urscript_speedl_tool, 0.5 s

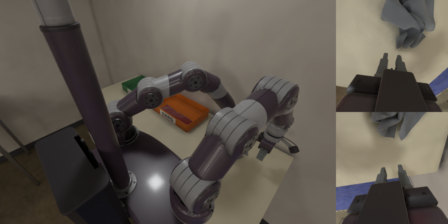R 434 646 469, 0 100 0, 73 0 69, 34. L 275 667 559, -1 100 0, 77 0 -64, 24. Base. Camera 760, -2 62 78, 100 3 0

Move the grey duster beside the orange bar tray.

speedl(in_tool([0.000, 0.000, 0.000, 0.00, 0.00, 0.00]), a=5) # right
rq_move(164) # right
speedl(in_tool([0.013, 0.030, 0.044, 0.01, 0.01, -0.22]), a=5) # left
rq_move(189) # left
set_base([0.000, 0.000, 0.000])
